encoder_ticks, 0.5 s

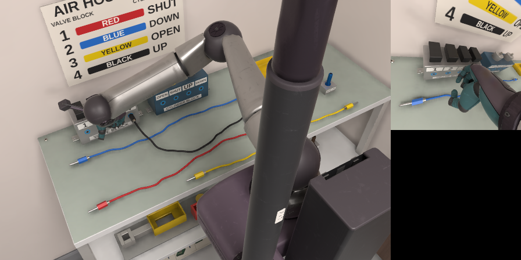R joints 9 81 69 91 62 -78 -50, 585 254 85, 9 19 -98, 81 -58 -4, 10, tips 18 29 106, 18 65 108, 7 44 74, -10 40 66, -21 39 59. Torso joints 826. Base. Camera -266 365 964, 60 -30 -74, -47 -88 -3
2147,2968,2830,3087,2756,1161,1476,10,18,29,106,18,65,108,7,44,74,-10,40,66,-21,39,59,826,0,0,2048

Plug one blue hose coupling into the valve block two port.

2157,2983,2817,3108,2675,1329,1306,10,18,29,106,17,65,108,6,44,74,-10,40,66,-21,39,59,827,0,0,2048
